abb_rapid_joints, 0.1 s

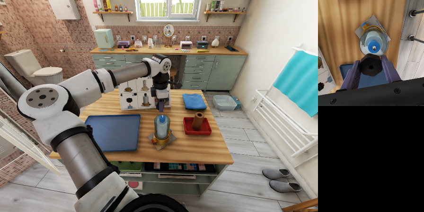R joints -47 112 85 103 68 90 -152, 716 -61 262, 1 0 -100, -100 -8 -1, 43. Torso joints 615. Base. Head -6 40. Camera 254 -9 657, 76 -8 -64, -10 -100 0
MoveAbsJ [-47.5,111.9,84.7,103.3,67.8,89.8,-151.6], vmax, fine, tool0;
g_MoveTo 42.5;
Set_torso [615.3];
Set_base [0.0,0.0,0.0];
Set_head [-5.7,40.0];

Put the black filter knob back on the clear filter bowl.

MoveAbsJ [-46.9,111.0,86.2,106.0,68.8,87.8,-154.1], vmax, fine, tool0;
g_MoveTo 32.5;
Set_base [0.0,-0.1,0.0];
Set_head [-5.9,40.0];
